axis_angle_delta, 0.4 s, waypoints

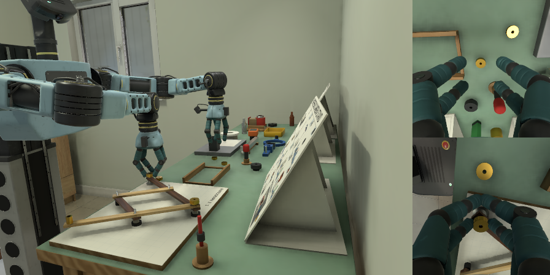R 360 23 37, 0 -1 -100, 100 5 0, 0, tips 19 -5 130, 19 6 130, -19 16 131, -19 -17 131. L 536 261 91, -1 0 -100, 21 98 0, 36, tips 19 26 131, 19 -26 131, -19 -26 131, -19 26 131. Base. Camera 743 -838 326, -22 96 -20, 98 21 -5

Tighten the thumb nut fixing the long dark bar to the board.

right position: 0.7 -0.1 0.1; rotation: -0.01 -0.01 -1.00 21.2; thumb: 0.0 0.9 -0.4; index: 0.0 -1.5 -0.7; middle: 0.0 -1.6 -0.6; ring: 0.0 1.7 -0.7
left position: 0.0 0.0 0.0; thumb: 0.0 0.0 0.0; index: 0.0 0.1 0.0; middle: 0.0 0.0 0.0; ring: 0.0 0.1 0.1
base: 0.0 0.0 0.0
